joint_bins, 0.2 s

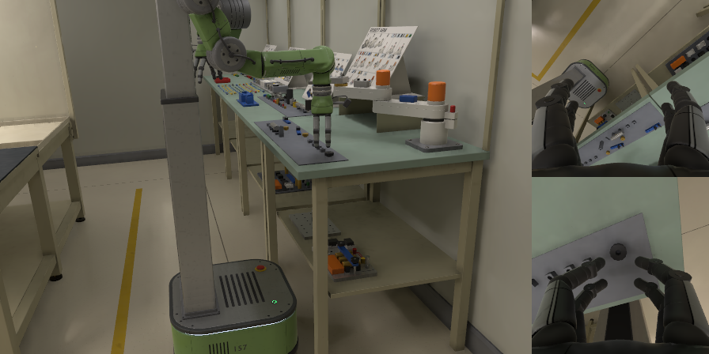R joints -10 -50 62 78 146 108 -95, 321 -152 836, 0 0 -100, -32 -95 0, 41, tips 18 -28 146, 18 28 146, -18 29 147, -18 -29 146. L joints 100 -28 69 76 111 158 -122, 21 539 992, 0 0 -100, 68 73 0, 126, tips 18 74 147, 18 -74 147, -18 -74 147, -18 74 147. Torso joints 807. Base. Camera -147 -1569 1196, 18 94 -30, 98 -20 -4

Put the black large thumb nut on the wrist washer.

127 136 121 122 132 120 133 85 128 128 128 128 128 128 128 128 128 128 128 128 128 128 128 128 128 128 128 255 128 128 128 128 128 128 128 128 128 128 128 128 128 128 128 128
